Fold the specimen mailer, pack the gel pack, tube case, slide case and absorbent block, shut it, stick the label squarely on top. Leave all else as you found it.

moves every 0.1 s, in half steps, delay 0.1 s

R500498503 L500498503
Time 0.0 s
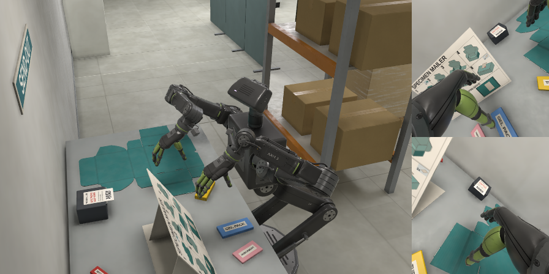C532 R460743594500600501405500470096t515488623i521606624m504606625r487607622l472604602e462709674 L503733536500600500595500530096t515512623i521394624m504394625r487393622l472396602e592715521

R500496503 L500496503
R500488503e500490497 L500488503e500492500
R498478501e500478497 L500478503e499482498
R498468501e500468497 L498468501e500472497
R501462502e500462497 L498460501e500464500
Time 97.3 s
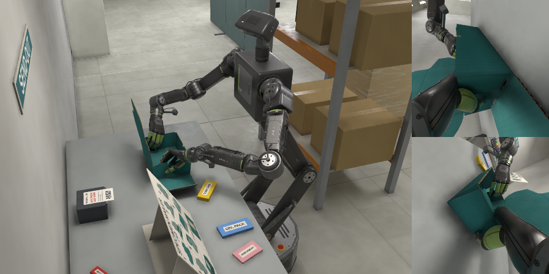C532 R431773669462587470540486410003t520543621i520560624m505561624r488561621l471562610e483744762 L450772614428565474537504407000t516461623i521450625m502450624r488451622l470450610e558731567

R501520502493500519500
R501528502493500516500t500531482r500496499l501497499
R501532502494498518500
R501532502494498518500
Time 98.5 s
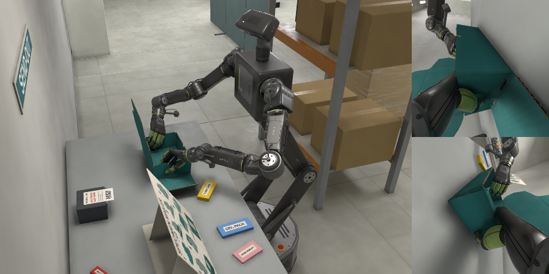C532 R431773668460586469541486410003t520542622i520560624m505560624r487561621l471562609e484744762 L451773613428565474537504407000t517461623i521450625m506450623r488451622l471450610e558731567

R501506502509500477500
R503502503508502475500
R502502506496502480500
R501504510483502486500
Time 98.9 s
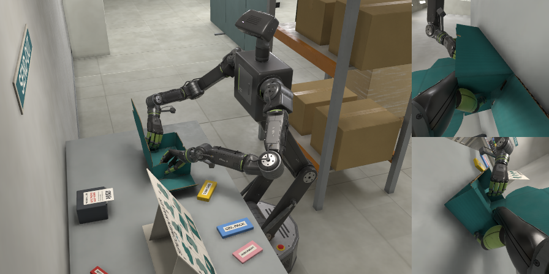C532 R431773668474593474539485409003t519542622i520560624m505560624r487561621l472562609e480742758 L450773613428565474537504407000t516461623i521450625m504450623r487451621l471450610e558731567

R500504513477502488500
R499504511478502490500
R499504508485502492500
R500504506493500495500t503533480i500484493
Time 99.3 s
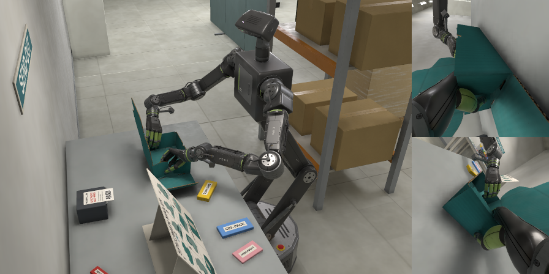C532 R431773669481591463537471412004t519541622i520559624m505560624r487561621l472563609e482744759 L451772614428564475536504407000t516461623i521450625m503450624r487450622l470449610e558731567

R501504502503500500500
R502502499511500504500
R503502497515498505500
R505502496516500507500t504532481l499496499
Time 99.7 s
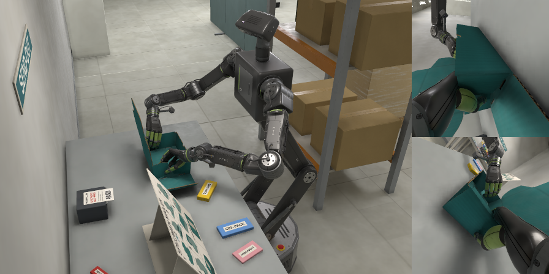C532 R431773669479592468537477410003t519542622i521559624m505560624r487561621l472563609e481743759 L450772614428565475536504407000t516461623i521450625m503450624r487450622l470450610e558731567

R505504496506502516500
R504506499492500528500
R504510502488500532500
R503512500488500529500
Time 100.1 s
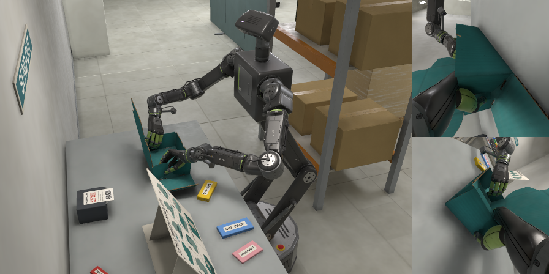C532 R431773669467590472540486409003t520542621i521560624m505560624r487561621l471561609e482743761 L450773613428565475537504407000t516461623i521450625m504450624r487451621l470450610e558731567

R501516502490500522500
R501520502493500516500e519512516
R501526502494500518500t499531482r501496499l502498500e517512514
R501532502493500519500
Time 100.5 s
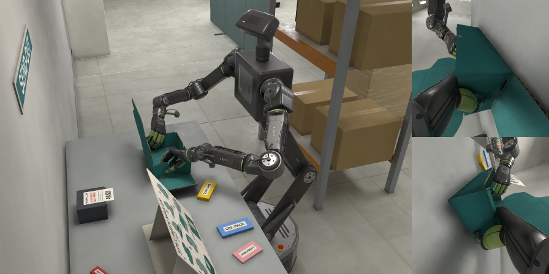C532 R431773668456583467541486410003t522542622i522560624m505560624r488561621l471562609e485745764 L451772614428564474537504407000t516461623i521450625m504450624r487451621l471450610e558731567

hold
hold
hold
hold
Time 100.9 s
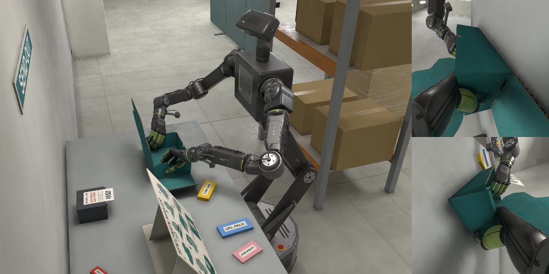C532 R431773668454582467540486410003t522542622i522560624m505560624r488561621l472562609e485745764 L451772614428565474537504407000t516461623i521450625m503450624r487451621l471450610e558731567

hold
R501526502500498506500
R501522502505498493500
R501516502505498488500
R501510502507500481500 Lt502463479i497524487r502506497
